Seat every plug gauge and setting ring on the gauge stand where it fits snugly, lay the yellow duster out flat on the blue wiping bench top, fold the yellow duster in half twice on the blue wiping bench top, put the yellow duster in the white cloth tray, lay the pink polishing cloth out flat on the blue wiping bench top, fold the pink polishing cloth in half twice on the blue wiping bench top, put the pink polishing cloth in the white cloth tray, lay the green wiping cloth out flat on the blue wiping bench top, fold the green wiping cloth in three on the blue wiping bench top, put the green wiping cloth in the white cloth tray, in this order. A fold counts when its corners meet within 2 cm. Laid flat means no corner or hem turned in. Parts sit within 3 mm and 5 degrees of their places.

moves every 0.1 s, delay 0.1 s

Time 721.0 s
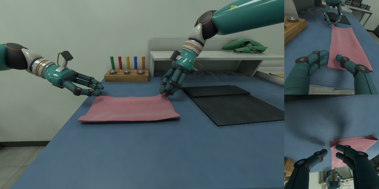C532 R522544330451586487508490401021t500481645i512518646m488518647e595477280 L459543325587550502508490401020t500519645i512482647m488482646e382500256 E500532

R501486500 L500486501
R501484498501500500500 L501485498501500500500
R500484498 L501484498
R500486498501500500500 L501487498e495489499
R500489498 L500490498
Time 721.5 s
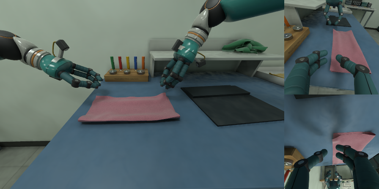C532 R525535336451587492509496400021t500481645i512518646m488518647e601470284 L463534331586550505508496400020t500519645i512482647m488482646e384495260 E500532

R500492499 L500492499500500500500
R500497500
hold
hold
hold
